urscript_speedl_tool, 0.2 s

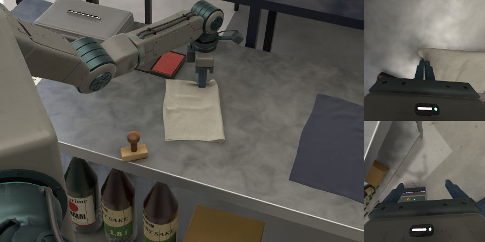R 463 939 515, 0 100 0, 42 0 -91, 110. L 83 961 1180, 0 100 0, 2 0 -100, 4. Camera 975, 2 69 73, 100 -3 0

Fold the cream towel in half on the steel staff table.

speedl(in_tool([0.000, 0.000, 0.000, 0.00, 0.00, 0.00]), a=5) # right
rq_move(0) # right
speedl(in_tool([0.000, 0.000, 0.000, 0.00, 0.00, 0.00]), a=5) # left
rq_move(255) # left
